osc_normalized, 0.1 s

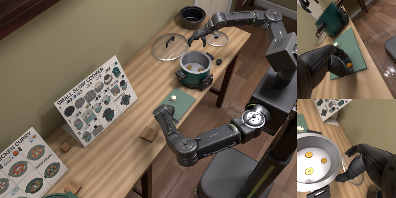R 562 -199 201, 0 0 -100, 87 50 0, 70, tips 13 -2 104, 20 81 105, 6 81 106, -9 34 55, -19 34 49. L 469 216 28, 0 0 -100, -24 97 0, 24, tips 13 -21 105, 20 -57 105, 5 -58 106, -8 -34 56, -18 -33 50. Base. Camera 29 1014 1399, 36 -49 -80, -81 -59 0

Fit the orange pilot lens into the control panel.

[0.000, 0.000, 0.000, 0.000, 0.000, 0.000, -0.75, 0.000, 0.000, 0.000, 0.000, 0.000, 0.000, 0.000, 0.000, 0.000, 0.000, 0.000, 0.000, 0.000, 0.000, 0.000, 0.002, -0.002, -0.006, 0.000, 0.000, 0.000, 0.39, 0.000, 0.000, 0.000, 0.000, 0.000, 0.000, 0.000, 0.000, 0.000, 0.000, 0.000, 0.000, 0.000, 0.000, 0.000, 0.000, 0.000, 0.000]
